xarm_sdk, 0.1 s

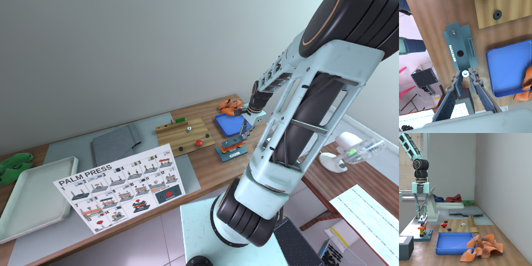R 398 -226 154, 0 0 -100, 98 19 0, 19. Base. Camera -6 119 736, 62 -13 -78, -21 -98 0
arm.set_servo_cartesian([398.4, -225.6, 153.9, 179.9, 0.1, 101.0])
arm.set_gripper_position(117)
base.move(0.0, 0.0, 0.0)

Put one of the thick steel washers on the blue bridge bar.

arm.set_servo_cartesian([398.4, -225.6, 151.9, 179.9, 0.1, 101.0])
arm.set_gripper_position(0)
